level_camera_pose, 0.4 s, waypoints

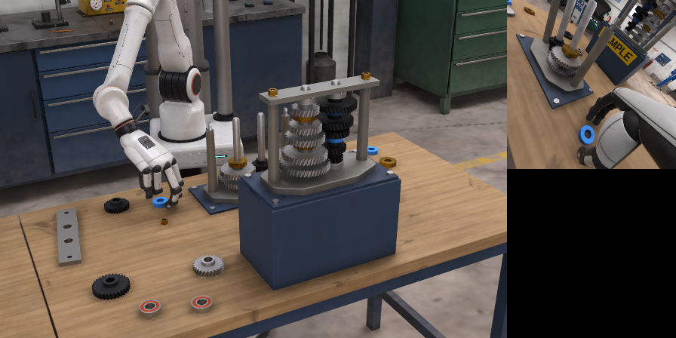R -278 849 1644, 0 100 0, 81 0 -59, 61, tips 21 25 177, 34 107 178, 9 108 178, -14 57 94, -30 56 84. Base. Camera 1676, -1 43 91, 100 2 0
R430712661500600500581500441061t500500500i500500500m500500500r500500500l500500500 B500500500

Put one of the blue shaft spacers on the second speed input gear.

R430714661500600500581500441061i500499500
